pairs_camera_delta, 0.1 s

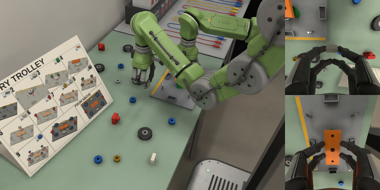R 179 -96 1150, 0 72 69, 90 30 -31, 37, tips 18 -26 146, 18 27 146, -18 26 146, -18 -27 146. L 3 -54 1052, 0 72 69, -44 62 -65, 24, tips 18 18 147, 18 -22 147, -18 -6 142, -18 6 142. Base. Camera 785, 0 -72 -69

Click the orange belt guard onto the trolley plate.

R: position x=-1 y=+1 z=+1 grip=-14 thumb thumb_x=+0 thumb_y=+8 thumb_z=-2 index index_x=+0 index_y=-13 index_z=-3 middle middle_x=+0 middle_y=-11 middle_z=-3 ring ring_x=+0 ring_y=+13 ring_z=-3 | L: position x=+0 y=+0 z=+0 grip=-15 thumb thumb_x=+0 thumb_y=-17 thumb_z=-7 index index_x=+0 index_y=+25 index_z=-10 middle middle_x=+0 middle_y=+8 middle_z=-4 ring ring_x=+0 ring_y=-9 ring_z=-4 | base forward=+0 left=+0 turn_left=+0.0
